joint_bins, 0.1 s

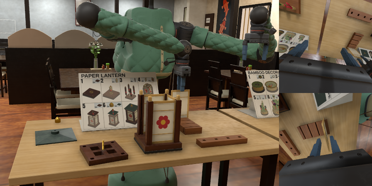R joints 99 29 -109 126 -93 74 7, 555 10 193, 0 0 -100, -100 2 0, 30. L joints 64 56 -46 115 85 -115 52, 687 346 366, 0 0 -100, 0 -100 0, 110. Torso joints 696. Base. Camera 1858 -632 473, -93 30 -21, 30 95 3

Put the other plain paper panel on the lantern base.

125 127 126 127 124 127 129 69 128 128 128 128 128 128 128 255 128 128 128 128
